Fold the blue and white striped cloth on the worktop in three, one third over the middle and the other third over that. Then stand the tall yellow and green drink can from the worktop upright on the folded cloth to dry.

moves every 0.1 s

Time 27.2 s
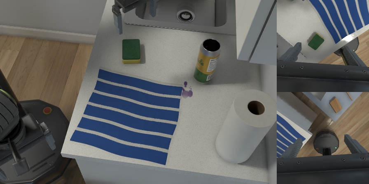C556 R438675319500600500420500440110e379645354 L499670424500600500420500440110e476634491

R498499501 L498499501500500500492
L494505501500498499500
R498499500 L488514502499494498477
L481524503498489498500
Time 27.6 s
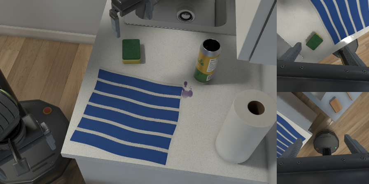C556 R439675319500600500420500440110e379645354 L496674425502600500424501435109e474637492

L475533504497485497462
L472538504497483496500
L471539504497483496469
L471540504498483496500
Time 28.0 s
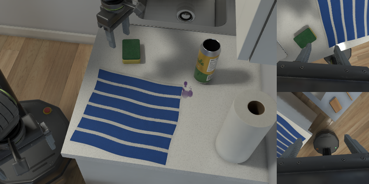C556 R438675319500600500420500440110e379645354 L484692426508600496443501418056e461651496

L471540504498483496483
L471540504497483496500
L472539505497483496492
R498499501 L475533504498485496500
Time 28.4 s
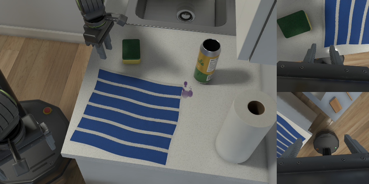C556 R438675319500600500420500440110e379645354 L472709428514599495466500406035e437668496

L481525503499489497500
L489515502499494498500
hold
L499500501500499500500
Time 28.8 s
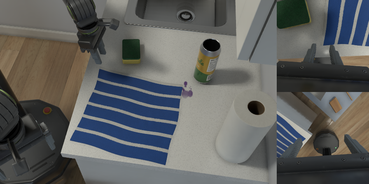C556 R438675319500600500420500440110e379645354 L469715429517598495474500404035e424673495

hold
L498499500
L498506500
L499517501
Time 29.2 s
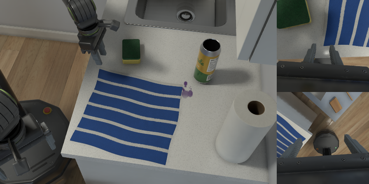C556 R438675319500600500420500440110e379645354 L469717429517598496474500403035e424673494

L500526501
L501531501
L500526501
L499516501
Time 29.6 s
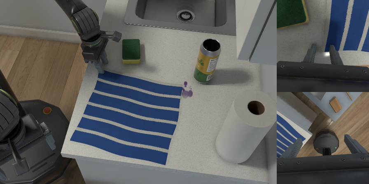C556 R438675319500600500420500440110e379645354 L470729429517599496474500403034e419675492

L498507500
L498505501
hold
hold
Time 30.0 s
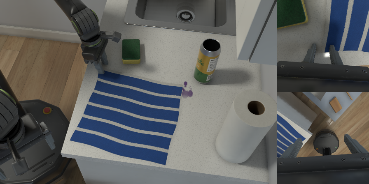C556 R438675319500600500420500440110e379645354 L469729429517598495474499403034e418675492

L498503500501500500493
L498502499501500500480
L498502498
L498502497500500500466
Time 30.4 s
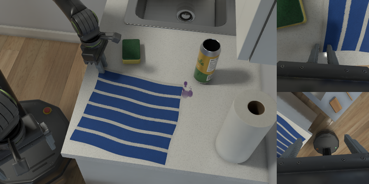C556 R438675319500600500420500440110e379645354 L469729428517598495474499403013e418676491

L497502498
L498502499
L498502500
hold
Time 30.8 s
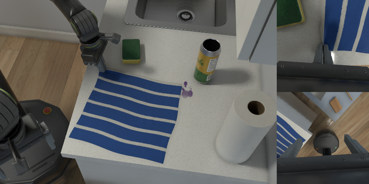C556 R438675319500600500420500440110e379645354 L469729427517598495474499403002e418676490

hold
L504492495501500501500
L510482488500500502500
L513475479500500503500
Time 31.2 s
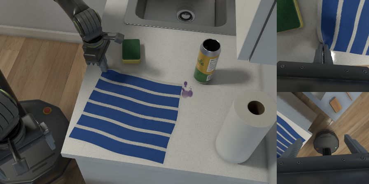C556 R438675319500600500420500440110e379645354 L472725424515599495474499403002e422676488

L512473471501500504500
L506476463502500504500
L499483457501501504500
L493493455501501504500
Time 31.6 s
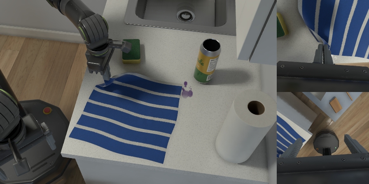C556 R439675319500600500420500440110e379645354 L475716406509600497473499404002e432678472

L490500455501500504500
L487503457501500503500
L485503460501500503500
L483504466501500503500
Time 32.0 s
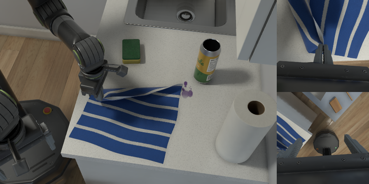C556 R438675319500600500420500440110e379645354 L469718388503600499473500404002e428681450

L481505474501500503500
L479511489
L478516503500500501500
L481516511
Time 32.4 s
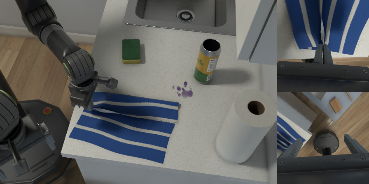C556 R438675319500600500420500440110e379645354 L461724384500600500473500404002e421682444

L485513512500500500532
L491507507
L496502501
hold
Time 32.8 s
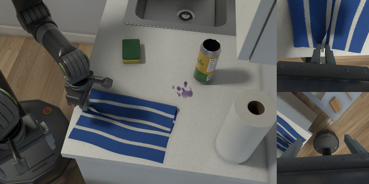C556 R438675319500600500420500440110e379645354 L458727387500600500473500404018e416683446

hold
hold
hold
hold
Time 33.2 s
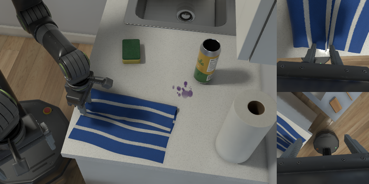C556 R438675319500600500420500440110e379645354 L458726387500600500473500404034e416683446

hold
hold
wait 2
L497498500
hold
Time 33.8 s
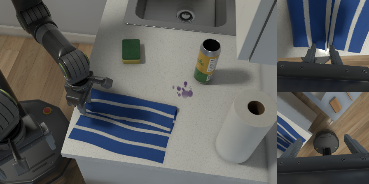C556 R438675319500600500420500440110e379645354 L457726386500600500473500404034e415683446

hold
hold
L496500490
L493497479
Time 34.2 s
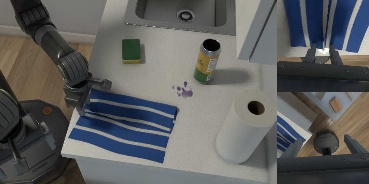C556 R438675319500600500420500440110e379645354 L457726384500600500473500404034e415683444

L492484472500500501500
L492472468501500503500
L492475462502500507500
L491485458503500510500
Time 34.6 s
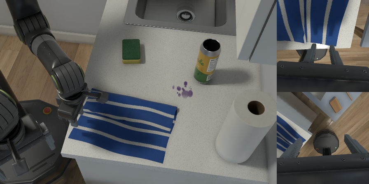C556 R438675319500600500420500440110e379645354 L454717368493600502473500404034e418679430

L493493464503500510500
L494498474502500508500
L496499488
L497499498499500501500
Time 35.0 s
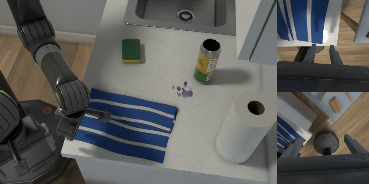C556 R439675319500600500420500440110e379645354 L452717358483598505473501404034e425674419

L498499501
L499499501
L499501500
L497509502
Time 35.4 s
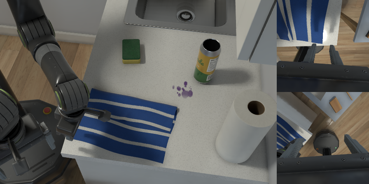C556 R438675319500600500420500440110e379645354 L452717358483598504473500404034e425674419

L494518505
L493524507
L494525506
L497519503
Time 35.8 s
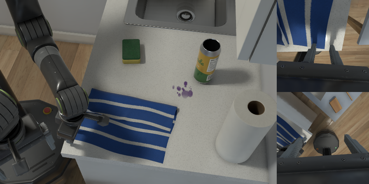C556 R438675319500600500420500440110e379645354 L450728361483598504473500404034e422676422

L498512501500500500493
L499505501
L499502502500500500479
L500502503
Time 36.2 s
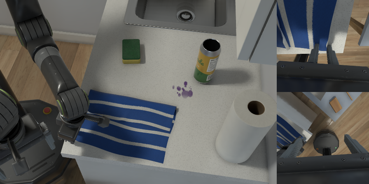C556 R438675319500600500420500440110e379645354 L450729361483598505473500404014e422675422

L500502504500500500490
L499502505500500500493
L499502505500500500495
L499502504
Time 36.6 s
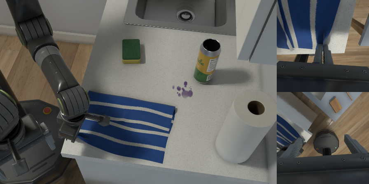C556 R438675319500600500420500440110e379645354 L450729362483598504473500404003e422676423

hold
hold
L507492503498500500500
L516481505495500499500
L523473512493500498500
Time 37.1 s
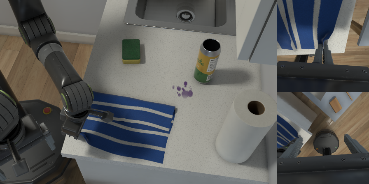C556 R438675319500600500420500440110e379645354 L454726363484599501473496404003e424676425

L525471522492499498500
L524476532491499498500
L520484539491499498500
L516493543491499499500
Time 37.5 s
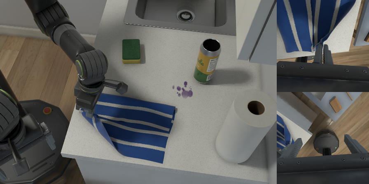C556 R438675319500600500420500440110e379645354 L465716376487598487474484405003e432679443

L513500545492500499500
L510502545492500498500
L507502543492499498500
L503503538493499499500
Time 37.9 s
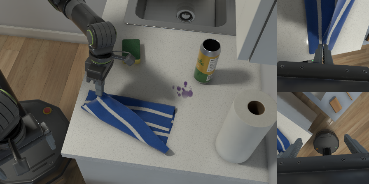C556 R438675319500600500420500440110e379645354 L470716395490596475474473407003e437677470

L498505532494500499500
L488511521495500499500
L480516510496499499500
L477517501
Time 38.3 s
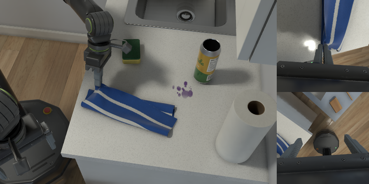C556 R439675319500600500420500440110e379645354 L466721405491594467475466409003e431675484

L480514496500500500531
L488508498
hold
hold
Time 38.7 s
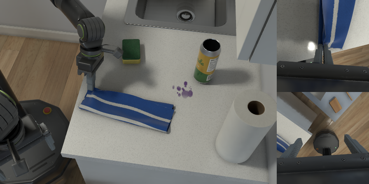C556 R438675319500600500420500440110e379645354 L461725404491594467475466409003e424678483

L500499502
hold
hold
hold
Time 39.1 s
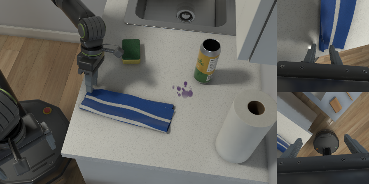C556 R439675319500600500420500440110e379645354 L461725405491594467475466409034e424678483

hold
hold
hold
L502499511
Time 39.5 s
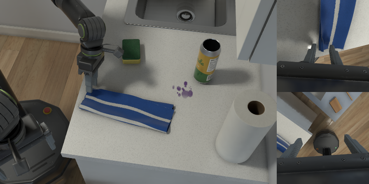C556 R438675319500600500420500440110e379645354 L461725405491594467475466409034e424678483

L507497521500501499500
L516484520500502496500
L526470515501502493509
L535465510501502491500
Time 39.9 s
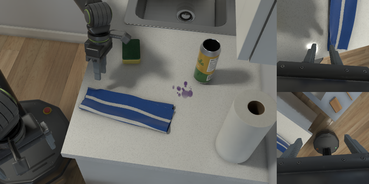C556 R438675319500600500420500440110e379645354 L471717413497595468470469410034e433671493

L540467506501503492519
L543471506501503493500
L545474507501502493523
L546474507501502493500
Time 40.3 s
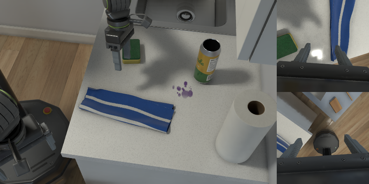C556 R439675319500600500420500440110e379645354 L491705416506595470463474411064e451659497

L546473507501502493510
L545474508501502493500
L545474508501502492511
L546474507501503492500
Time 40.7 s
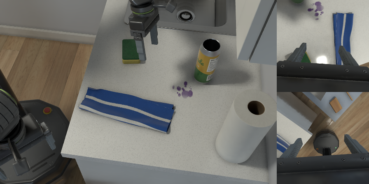C556 R438675319500600500420500440110e379645354 L512693419515594471458480412085e464646498

L547476507501503492510
L549479507501503490500
L550482508501503488510
L551487508502504486500
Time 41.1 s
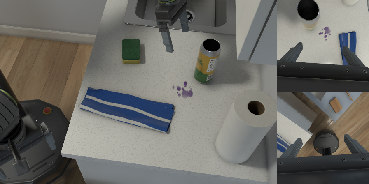C556 R439675319500600500420500440110e379645354 L535685422528592472451488414105e472637496

L549491508503505485505
L540494507502504487500
L528496505501503490500
L514498502
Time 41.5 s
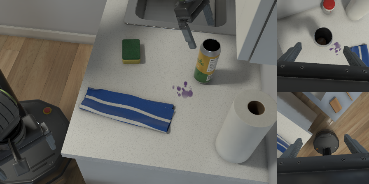C556 R439675319500600500420500440110e379645354 L551683424541587472445499417110e475636492

hold
hold
hold
hold
hold
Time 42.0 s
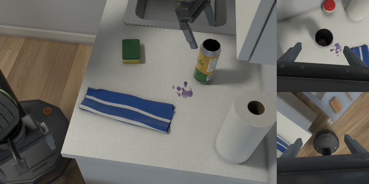C556 R438675319500600500420500440110e378645354 L551683424541587472445499417110e475637491

hold
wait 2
L500507498
L504516495500500499489
L508523492
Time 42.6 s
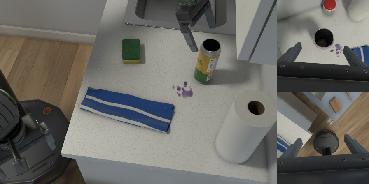C556 R438675319500600500420500440110e379645354 L552687423542586472445500417110e474640488

L510528490500500500475
L510529491
L510526492500500499475
L508522494
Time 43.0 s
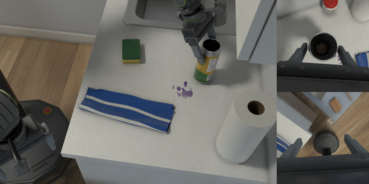C556 R439675319500600500420500440110e379645354 L558700419541586472444499417076e474647477

L505516496
L502508498
hold
L498498501
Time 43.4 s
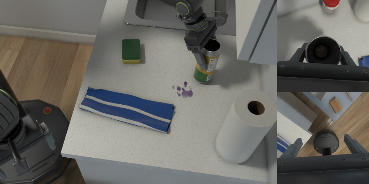C556 R438675319500600500420500440110e379645354 L560705418542586472444500417076e474649472

hold
hold
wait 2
L499497500
hold
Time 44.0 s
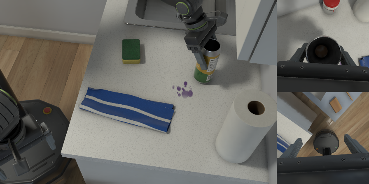C556 R438675319500600500420500440110e379645354 L560705418542586472445500417076e474649472

L498498501
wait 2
L498498500500500500497
L498498500500500500496
hold
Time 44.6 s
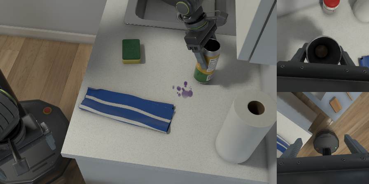C556 R438675319500600500420500440110e379645354 L560705418542586472445500417072e474649472

L498499501500500500497
hold
L498498500500500500497
hold
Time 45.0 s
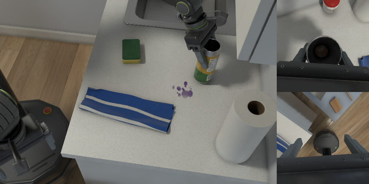C556 R438675319500600500420500440110e379645354 L560705418542586472444500417067e474648472

L498498500500500500497
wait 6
L498499501
hold
hold
L495489499
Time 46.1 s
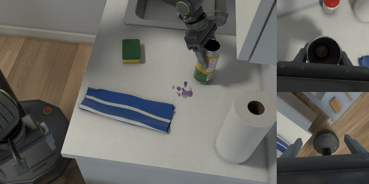C556 R438675319500600500420500440110e379645354 L560705418541586472444499417065e474648472

L492478497
L485471493
L476471489500502500500
L466480483500503500500
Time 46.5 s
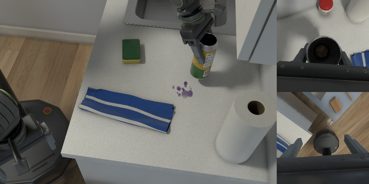C556 R439675319500600500420500440110e379645354 L554694415541587472444500417065e474647478

L459491478500504500500
L456498475500505500500
L456499475500505500500
L456499476500504500500
